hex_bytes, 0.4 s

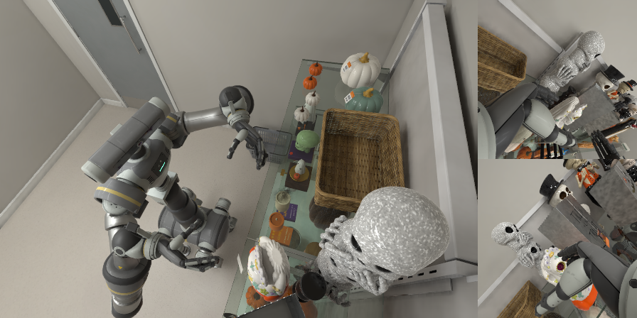R -143 581 138, 88 2 47, 46 4 -88, 81, tips 13 -10 103, 18 89 104, 3 89 105, -11 90 102, -24 88 86. L -42 535 336, -33 15 -93, -93 -20 30, 68, tips 13 0 105, 18 -81 106, 3 -82 105, -10 -82 102, -23 -82 89. Camera 799, -9 84 53, 99 11 0

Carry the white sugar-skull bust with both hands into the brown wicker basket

6DD8EA92F78B7A18D3000800800800800800800800800800800800800800800800854635B495817207293F480176F8097FF84A80980082C8008018197FF80580E800
